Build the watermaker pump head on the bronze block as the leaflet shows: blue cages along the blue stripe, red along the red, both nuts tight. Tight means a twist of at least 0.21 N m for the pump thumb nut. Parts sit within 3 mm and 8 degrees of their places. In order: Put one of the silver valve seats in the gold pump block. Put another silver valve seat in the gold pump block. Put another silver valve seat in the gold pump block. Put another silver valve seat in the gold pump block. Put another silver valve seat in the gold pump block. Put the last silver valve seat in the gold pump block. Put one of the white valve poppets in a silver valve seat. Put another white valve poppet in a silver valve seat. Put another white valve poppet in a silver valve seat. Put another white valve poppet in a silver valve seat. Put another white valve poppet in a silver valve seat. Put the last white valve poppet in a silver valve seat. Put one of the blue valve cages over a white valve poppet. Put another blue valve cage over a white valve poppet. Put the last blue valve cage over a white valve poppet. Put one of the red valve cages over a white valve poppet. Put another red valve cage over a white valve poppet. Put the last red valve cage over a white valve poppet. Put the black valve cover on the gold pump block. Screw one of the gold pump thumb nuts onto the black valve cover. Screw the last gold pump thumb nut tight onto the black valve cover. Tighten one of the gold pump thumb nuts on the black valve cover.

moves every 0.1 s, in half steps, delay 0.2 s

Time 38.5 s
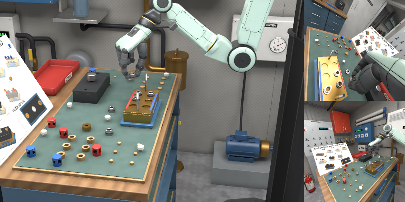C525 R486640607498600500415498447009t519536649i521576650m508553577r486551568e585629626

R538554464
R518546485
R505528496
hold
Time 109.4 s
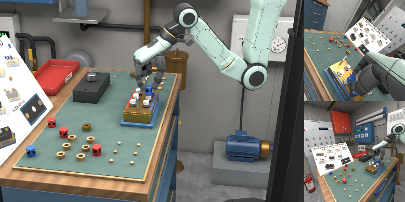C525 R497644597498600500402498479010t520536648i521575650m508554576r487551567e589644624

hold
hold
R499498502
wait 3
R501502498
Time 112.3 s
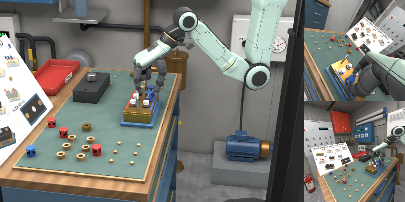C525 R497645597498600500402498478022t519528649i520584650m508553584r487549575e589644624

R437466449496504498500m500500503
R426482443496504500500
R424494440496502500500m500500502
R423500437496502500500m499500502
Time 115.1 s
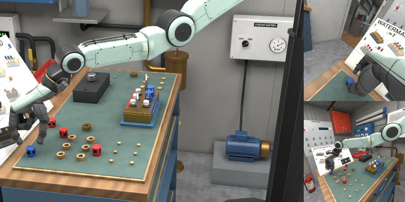C525 R411657530500598482400498493022t519528649i520584650m508553589r487548580e517591585

R500516500t500505500i500496500
R500534500t500508500i501492500
R500532500t500505500i501490500
R498514499t500505500i500495500
R500504500t500500499i500499500
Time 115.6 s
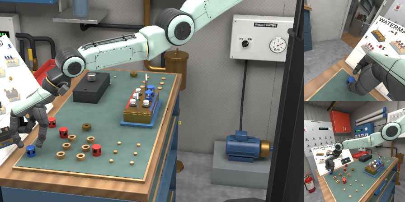C525 R411662529500598483400498493013t519534649i520579650m508553589r487548580e516588584

Rt501504499i501497499m500500499r500500499
Rt501508498i501492498m500500496r500500497
Rt501510497i501490497r500500496
R502492505m500500496r500500496
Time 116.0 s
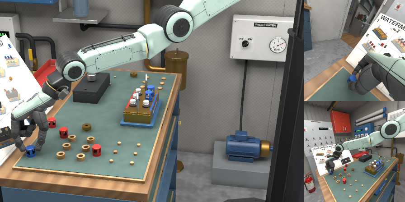C525 R411663529500598482400498493011t519535649i521576650m508553589r487549579e516587584

R506478515t501510498m500500496r500500497
R509472521500498500500m500500496r500500497
R512474532m500500496r500500497
R518478542500498500500m500500496r500501497
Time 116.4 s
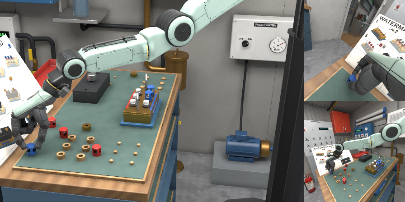C525 R412660531500598482400498493010t520535648i521575650m508553583r487549574e519596587

R521480546m500500496r500501497
R523480549501498498500
R532480559501496498500m500501497r500501497
R537478569
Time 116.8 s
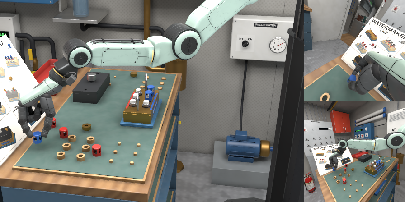C525 R416655540499598482400498491010t520536649i521576650m508553578r487550570e525607594

R544478573498496499500
R552478576i501490498r500501499
R561478575501496498500
R570478573502496496500
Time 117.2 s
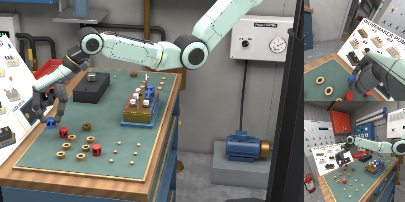C525 R425650555499598482401497489010t520536649i521576650m508554576r487551568e535620603

R574480568502496496500
R579482564501496498500
R584484558499496497500
R588486551500496496500
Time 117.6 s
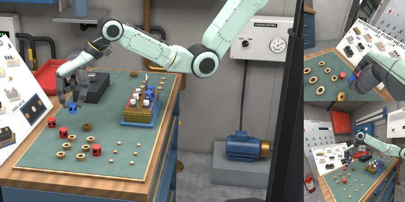C525 R441645571499598482401497486010t520536649i521576650m508554576r487551567e547630612

R592486544502496496500
R596488537502496496500
R598492529502496496500
R599496523499496497500
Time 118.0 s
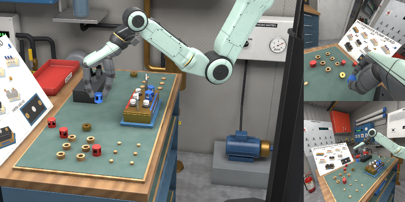C525 R462642581500598482401497484010t520536649i521576650m508554576r487551567e561638617

R600500517499494497500
R599504511
R579512505502496496500
R554520502
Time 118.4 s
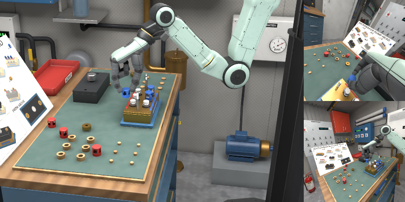C525 R484641586500598482402497481010t520536649i521576650m508554576r487551567e578643621

R527518501499498497500
R509510500
hold
hold
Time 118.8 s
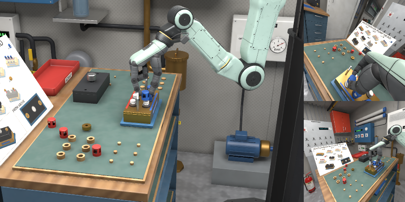C525 R495644586502598482402498479010t520536649i521576650m508554576r487551567e587644623

hold
R501500498
R503504499
R502512501
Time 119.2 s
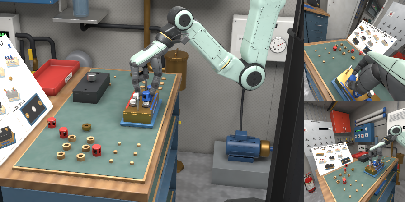C525 R495644586502598482402498479010t520536649i521576650m508554576r487551567e586644623

R500518500
R500518500
R500516500
hold
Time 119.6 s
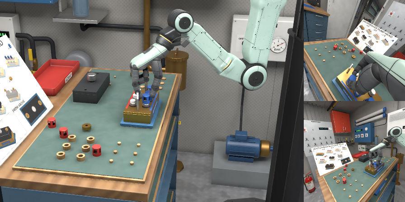C525 R495647586502598482402498479010t520536649i521576650m508554576r487551567e589644624

hold
hold
R500500500500498500500t500505499i501495499
R500500500500494500500t500501500i500499500
Rt500499500i500501500
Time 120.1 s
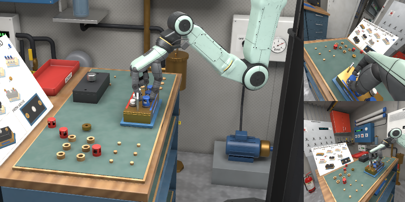C525 R495649586502598482402498479010t520536649i521576650m508554576r487551567e589644624

hold
Rt500499500i500501500
Rt500499500
R500498500t500495500i499505500m500500501r500500501
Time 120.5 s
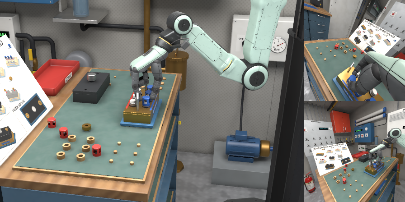C525 R495649586503598482403498477013t519534649i521578651m508554576r487551567e589644624

R500496500t500493500i499507499m500500502r500498506
R500490500500502500500t500495500m500498508
R500484500500504500500m499501508r500499507
R500474500500504500500m499500507r500499506
R500470500m500499506r500499505
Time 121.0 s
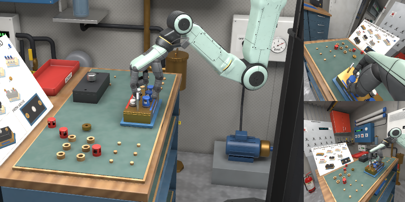C525 R495647586502598482403498478022t519528649i520585650m508553581r487549573e588644624

R500480500r500499503
Rm500500503r500500502
hold
hold
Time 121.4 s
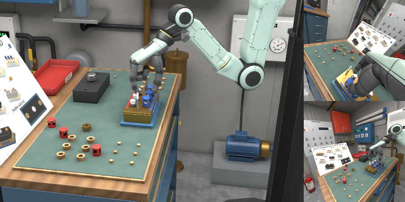C525 R495642586502598482402498479022t519527649i520586650m508552588r487548579e585644623

Ri500499500m500500501
R500502500
Re510490503
Re516482504
Re520476504
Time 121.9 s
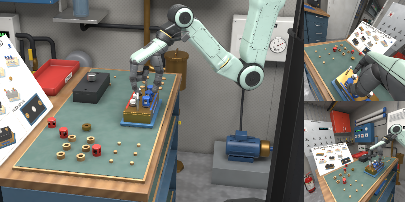C525 R495643586502598482402498479022t519527649i520585650m508552589r487548580e586643623

Re524472506
Re526468507
Re526466507
Re526464507
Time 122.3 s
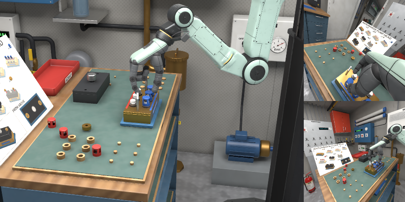C525 R495643586502598482402499479022t519527649i520585650m508552589r487548580e590637624

Re526462507
Re524460506
Re524460506
Re522460505
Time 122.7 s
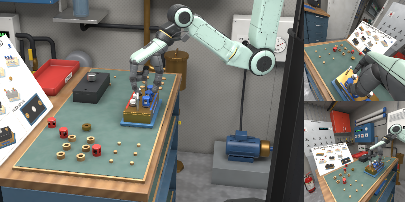C525 R495642586502598482402499479022t519527649i520585650m508552589r487548580e595628625

Re520460504
Re518464505
Re514470503
Re511474504
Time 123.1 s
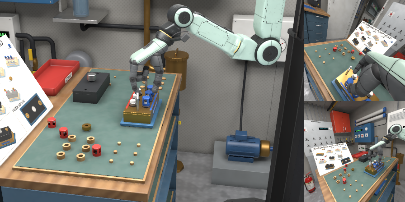C525 R495643586502598482402498479022t519527649i520585650m508552589r487548580e599620626

R500498500e508480502
Re506486501
hold
hold
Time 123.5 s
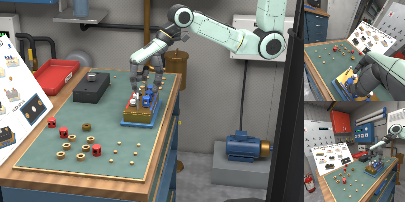C525 R495643586502598482402498479022t519527649i520585650m508552589r487548580e601615627

hold
hold
R480478496503508499500
R455462491506514501500
R426470484507518499500
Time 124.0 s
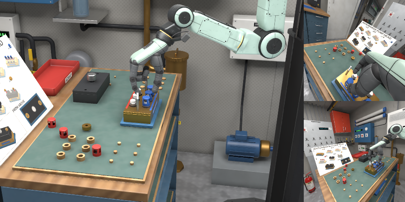C525 R494642586502598483402499480022t519527649i520585650m508552589r487548580e599615626

R405492482507520499500
R396506481507520499500
R396514481506520501500
R399518481506518501500
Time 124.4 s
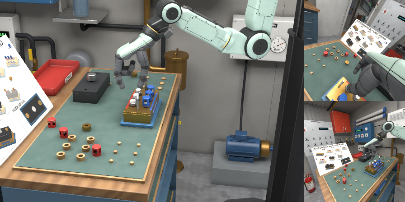C525 R477638583501599487400500494022t519527649i520585650m508552589r487548580e580613620

R400522482506518501500
R399526481505518503500
R400530482505518503500
R408530484505516503500
